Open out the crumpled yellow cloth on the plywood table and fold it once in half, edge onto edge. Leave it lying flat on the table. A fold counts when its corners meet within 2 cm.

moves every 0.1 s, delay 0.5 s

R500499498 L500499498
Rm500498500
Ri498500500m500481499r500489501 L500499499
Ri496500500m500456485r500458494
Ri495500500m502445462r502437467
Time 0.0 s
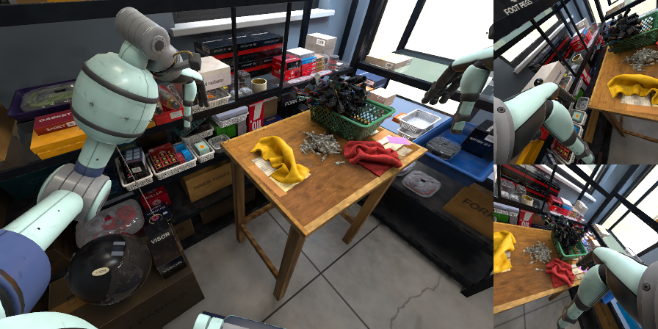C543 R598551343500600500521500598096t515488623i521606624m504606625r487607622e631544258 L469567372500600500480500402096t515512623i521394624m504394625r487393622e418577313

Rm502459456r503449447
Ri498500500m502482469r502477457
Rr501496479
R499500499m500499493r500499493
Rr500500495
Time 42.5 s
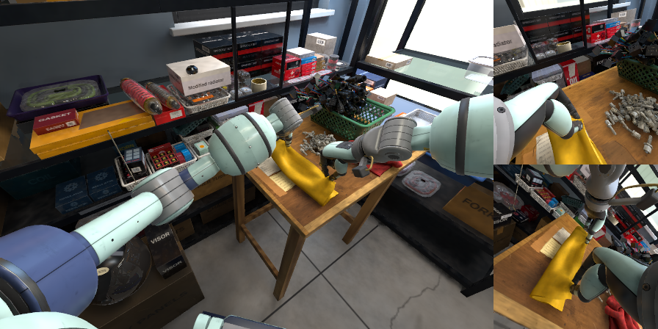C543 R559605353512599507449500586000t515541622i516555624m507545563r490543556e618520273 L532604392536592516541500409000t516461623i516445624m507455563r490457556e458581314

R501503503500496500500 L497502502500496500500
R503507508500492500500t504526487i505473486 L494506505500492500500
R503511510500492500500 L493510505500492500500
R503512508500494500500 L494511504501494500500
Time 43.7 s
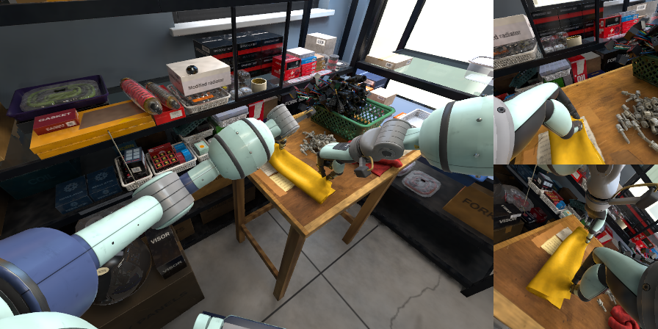C543 R561611358511599508439500579000t515541623i516555625m507545563r490543556e615523277 L529611395534592520551500414000t515461623i516445624m507455563r490457556e459583313

R499504497t502508497i502490496m500500504r500499505 L499500499t501492498i501508498m500501505r500501505
R499504497t500493501i499504500m500500507r500497507 Lt500506501i499494501m500500507r500503509
Rt500487501i498510500m500499509r500499506 L499500498t500512501i499488501m500501509r500502508
Rt500483501i498513500r500499505 Lt500513501i499486501
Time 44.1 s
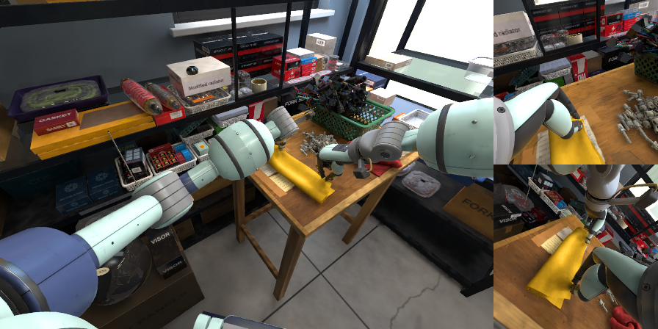C543 R561612358511599509438500579000t515541623i516555625m507545563r490543556e615524277 L529611395534592520551500414000t515461623i516445624m507455563r490457556e458583313

R499499497t500488501i499510501r500500504 Li499491501r500500502
Rt500496501i500504501m500500502 Lt500503500i500498500m500500502
R499498497 L500498498
R499489497t500498500i500503500 L500489498t500503500i500497500
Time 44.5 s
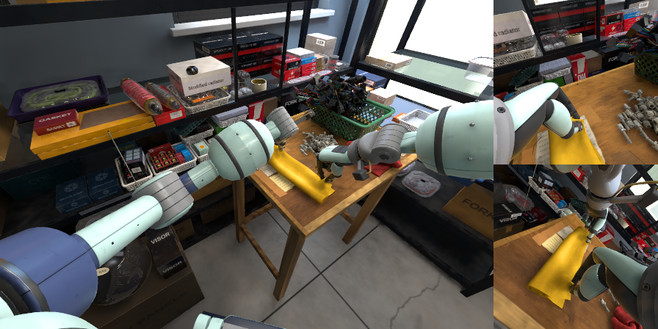C543 R561613358511599508438500579000t515538623i516558625m507544568r490541561e615525277 L528612395534592520551500414001t515465624i516442624m507456568r490459562e458583313

R499477498t500501500i500499500 L500477499t500501500i500498500
R500465498t500498500i500502500e497487499 L499466499t500505500i500495500
R501459497500501500500t500495500i500504500e498483496 L497460498500501501500t500507500i500493500
R505459495500503500500t500491500i500509500e505492492 L491459496499505503500t500510500i500491500
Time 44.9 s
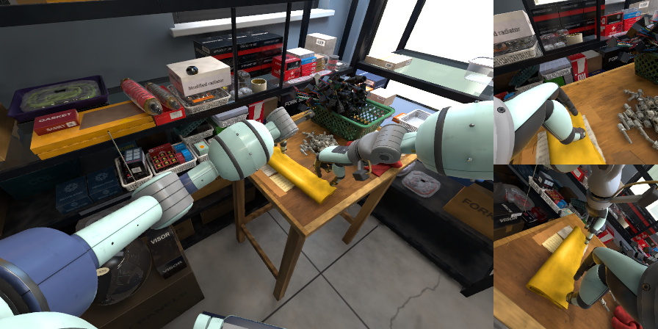C543 R561613358511599508438500579017t515525624i515569625m507544574r490540566e615524277 L528612395534592520551500414017t515475624i515431625m507456574r490460566e458583313

R511462492499506501500t500489500i500510500e510499489 L482461495499509505500t500511500i500490500
R518469490499509502500t500488500i500511500e512501487 L475466494498512506500t500509500i500491500
R521475489499511502500i500508500e509496487 L470472493497514507500
R522481489499512502500e507496489 L468478493497516507500
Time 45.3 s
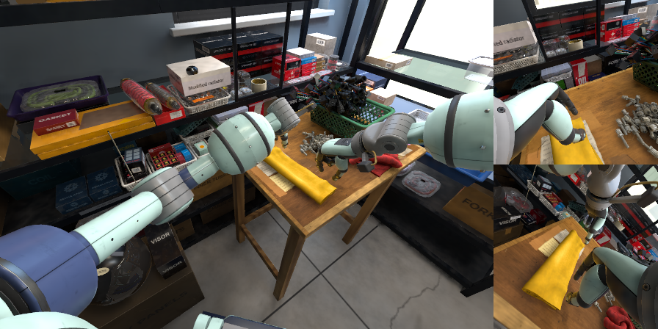C543 R561605358511599509439500579017t515525625i515569626m507544575r490540566e616520275 L528604395534592520551500414020t515477624i515429625m507456575r490460566e459580315

R522486488498512502500e507499490 L468484492497516508500
R522492488498511502500 L468488492497516508500
R522495489499511502500 L469490492497516508500
R516497492499508501500 L479494494498511505500
